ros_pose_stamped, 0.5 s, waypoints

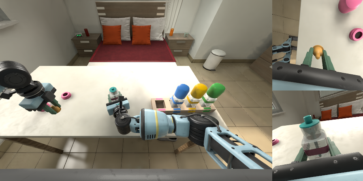R 560 130 54, 91 37 -17, 37 -93 0, 51. L 437 387 102, 0 0 -100, 100 0 0, 27. Base. Head 0 49. Camera 201 0 503, 66 0 -75, 0 -100 0
right_pose: {position: {x: 0.5596, y: 0.1301, z: 0.0538}, orientation: {x: -0.752, y: -0.146, z: -0.631, w: 0.121}}
right_gripper: {position: 0.0512}
left_pose: {position: {x: 0.4375, y: 0.3872, z: 0.1018}, orientation: {x: 0.707, y: 0.707, z: -0.002, w: 0.000}}
left_gripper: {position: 0.0267}
base: {forward: 0.0000, left: 0.0000, turn_left: 0.000}
head: {pan: 0.001, tilt: 0.848}

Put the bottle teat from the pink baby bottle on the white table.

right_pose: {position: {x: 0.5598, y: 0.1300, z: 0.0539}, orientation: {x: -0.752, y: -0.146, z: -0.631, w: 0.121}}
right_gripper: {position: 0.0399}
left_pose: {position: {x: 0.4032, y: 0.4672, z: 0.0528}, orientation: {x: 0.707, y: 0.708, z: -0.001, w: -0.001}}
left_gripper: {position: 0.0227}
base: {forward: -0.0001, left: -0.0001, turn_left: 0.000}
